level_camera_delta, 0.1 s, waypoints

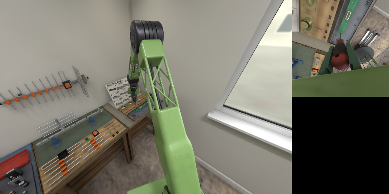R -115 592 804, 0 100 -1, 100 0 -4, 32. Base. Camera 760, 0 56 83, 100 0 0

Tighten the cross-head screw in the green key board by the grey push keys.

R501500500500461500468 B500500500
